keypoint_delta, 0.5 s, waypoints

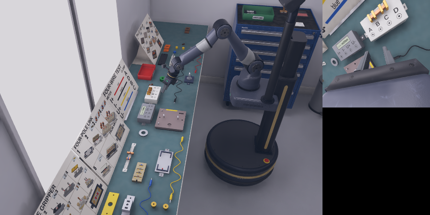R 19 1215 1597, -37 93 2, 43 16 89, 40. Base. Camera 1335, 0 65 76, 100 0 0

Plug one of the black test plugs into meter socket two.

R503507537521500465560515428
